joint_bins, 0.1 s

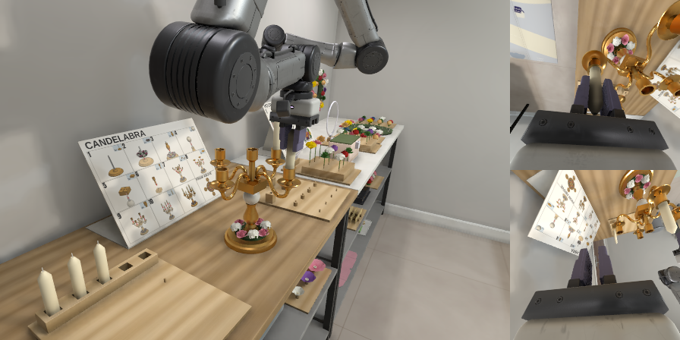R joints -38 23 12 140 52 -79 -49, 222 -255 390, 28 49 -82, -86 50 0, 15. L joints 17 30 -106 131 7 -97 -4, 54 79 294, 2 -1 -100, 95 -32 2, 20. Torso joints 724. Base. Camera 0 749 473, 19 -92 -34, -98 -21 2

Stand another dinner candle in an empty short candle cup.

128 128 128 128 128 128 128 40 128 128 128 127 128 129 128 41 128 128 128 128
